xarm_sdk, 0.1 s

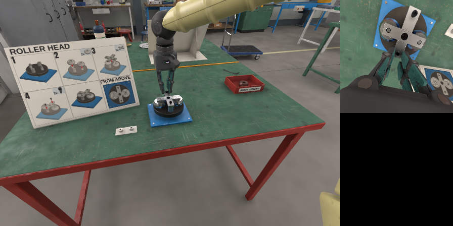R 719 -78 923, 0 0 -100, -12 99 0, 19. Camera 135 -13 1263, 76 -11 -64, -14 -99 0
arm.set_servo_cartesian([719.2, -77.8, 922.6, -179.9, 0.1, -173.1])
arm.set_gripper_position(143)

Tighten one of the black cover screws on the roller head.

arm.set_servo_cartesian([716.4, -70.6, 922.4, -179.9, 0.1, -144.6])
